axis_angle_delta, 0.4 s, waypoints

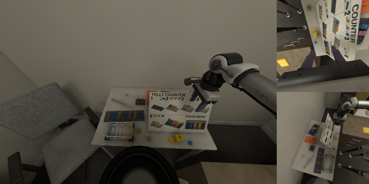R 543 -280 319, 0 0 -100, 100 4 0, 56. Base. Camera 251 2 693, 71 2 -71, 2 -100 0

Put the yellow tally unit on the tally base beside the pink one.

position: -5.8 0.6 -15.3; rotation: -0.02 0.00 1.00 1.1
